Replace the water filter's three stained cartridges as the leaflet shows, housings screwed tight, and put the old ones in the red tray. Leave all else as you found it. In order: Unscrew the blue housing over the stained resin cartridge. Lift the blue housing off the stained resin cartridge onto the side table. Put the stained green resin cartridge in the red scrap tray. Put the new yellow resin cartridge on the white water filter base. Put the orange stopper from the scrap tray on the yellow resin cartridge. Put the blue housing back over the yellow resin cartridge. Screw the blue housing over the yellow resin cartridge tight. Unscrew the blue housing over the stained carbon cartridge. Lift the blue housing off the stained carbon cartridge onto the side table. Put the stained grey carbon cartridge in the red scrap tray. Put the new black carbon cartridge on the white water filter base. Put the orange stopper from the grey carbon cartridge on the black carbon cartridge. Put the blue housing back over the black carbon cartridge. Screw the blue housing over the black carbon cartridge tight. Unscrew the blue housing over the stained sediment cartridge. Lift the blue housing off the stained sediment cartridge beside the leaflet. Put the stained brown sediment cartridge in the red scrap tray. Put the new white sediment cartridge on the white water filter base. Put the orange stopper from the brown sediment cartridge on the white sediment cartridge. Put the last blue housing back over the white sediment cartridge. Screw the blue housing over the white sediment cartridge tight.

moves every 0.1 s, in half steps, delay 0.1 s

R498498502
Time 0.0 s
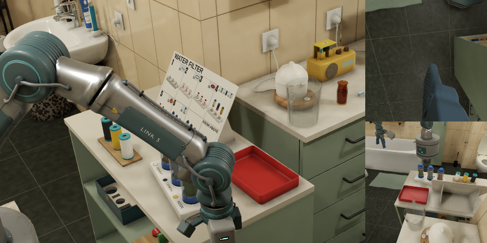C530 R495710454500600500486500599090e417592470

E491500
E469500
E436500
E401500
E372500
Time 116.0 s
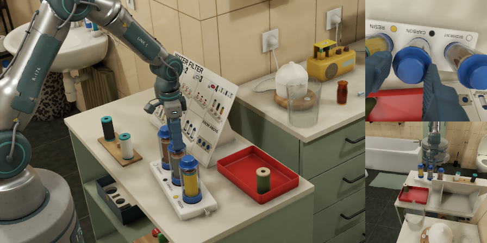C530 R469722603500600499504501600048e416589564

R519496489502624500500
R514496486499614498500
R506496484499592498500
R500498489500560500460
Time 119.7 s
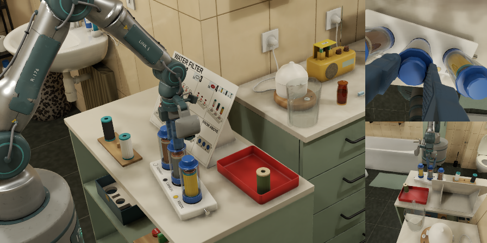C530 R470722593500600500534500406037e416587559

hold
hold
R496496500500508500500
R491496496500538500500
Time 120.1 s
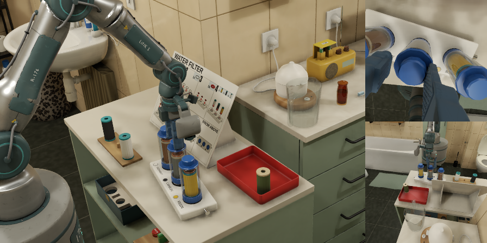C530 R470722593500600500535500406048e416587559

R484496492500574500500
R477496494500604500500
R474498497500618500500
R476498504500624500500
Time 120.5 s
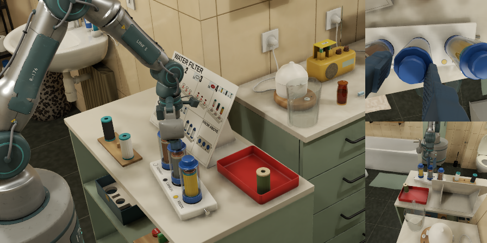C530 R467722593500600500480500402048e414585559

R480496510500626500500
R486496515502626499500
R488496517500626500500
R492498519500624500500
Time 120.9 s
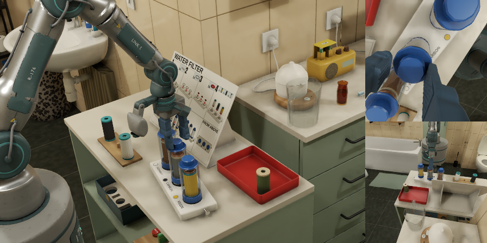C530 R463722595501600500412501453048e412585560

R498498521500624500500
R503498521502624500500
R503496518502622500500
R506496513502604499500
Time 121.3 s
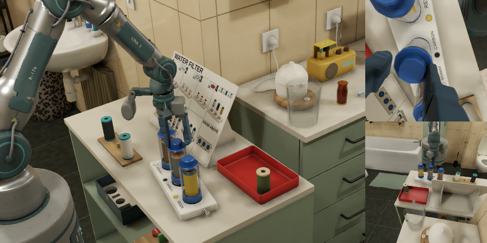C530 R464722600500600500408500539048e413586562

R508496507500578500460
R506496501500542500460
R503496497501516499460
R498496499501502498490
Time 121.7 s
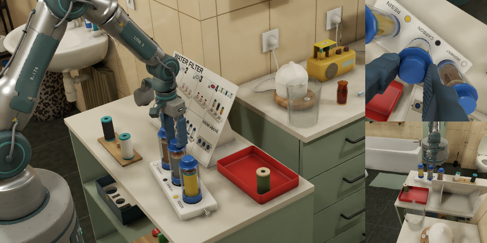C530 R465722601500600499436500577037e413587563

R497496497500494500490
R494496492500462500490
R492496488500426500500
R490496484500396500500
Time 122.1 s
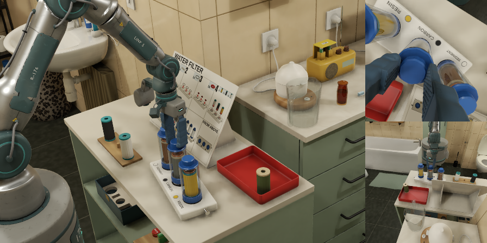C530 R465722601500600500424500565037e413586562

R492496481500382500500
R497496479500376500500
R501496477500376500500
R506496480498376500500
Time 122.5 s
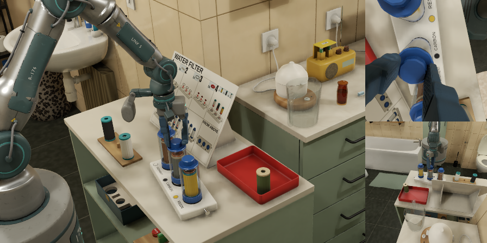C530 R464722597500600501401500488037e413585560

R511498480498376500500
R515498483498374499500
R516496487498374499500
R518496491500376497500
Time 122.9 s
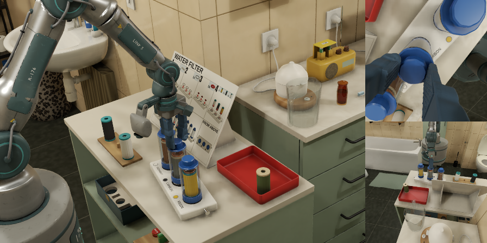C530 R466722594499600501447500415037e414586559

R520498495500380496500
R516498498499398496500
R510498502500422498500
R506500501500456498500
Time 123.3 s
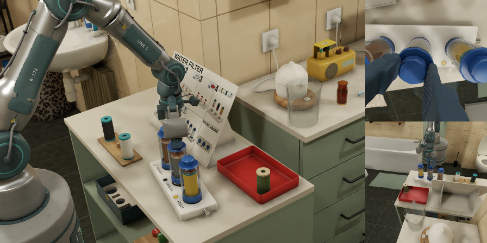C530 R469721593499600500522500402037e416587559

hold
hold
hold
R498500499501502498514
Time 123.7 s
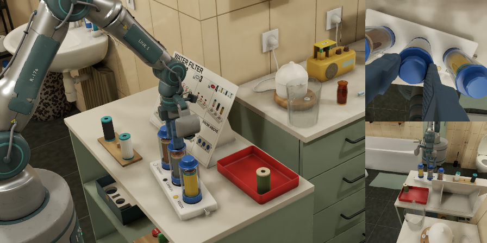C530 R470721593500600500535500406037e416587559

R498500499501502498511
hold
R496498499500500500500
R492498497500520500500
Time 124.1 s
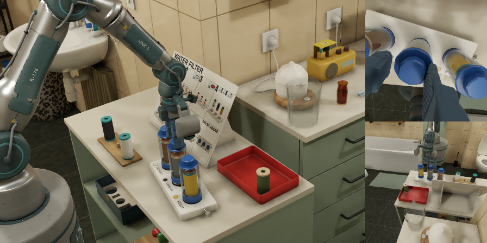C530 R470722593500600500535500406048e416587559

R488498493500556500500
R482498492500590500500
R478496496500612500500
R476496502500622500500
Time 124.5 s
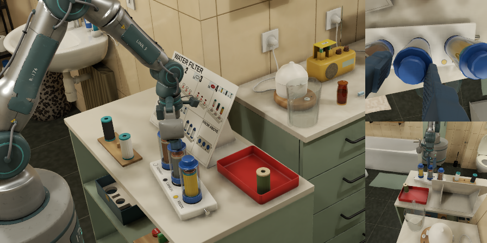C530 R467722593500600500480500402048e414585558

R475496507500624500500
R479496512500624500500
R485498516502624499500
R491500516502612501500
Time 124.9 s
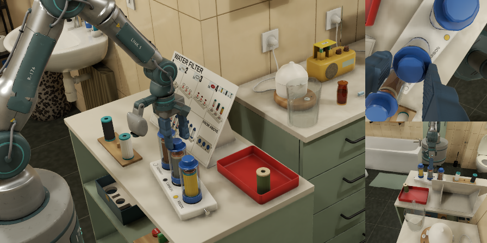C530 R463721595501600500412500453048e412585560

R499498515502592501500
R503498509500560500460
R501496504500528500460
R498498500502508500460
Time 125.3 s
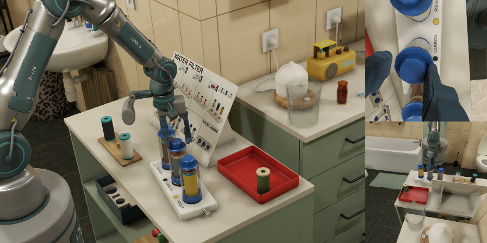C530 R463722598500600499400500498047e412585561

R498498498502500500500
R498498498500500500490
R498498498500500500490
R498498494500480500490
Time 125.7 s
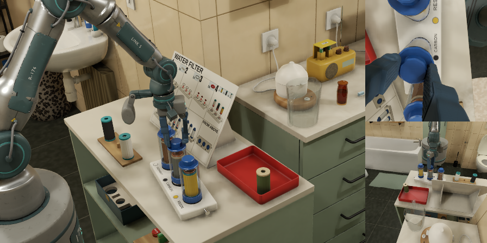C530 R464722598500600500400500498036e412585561

R500498488500444500500
R503498482500410500500
R506498481500390500500
R511498483498380499500
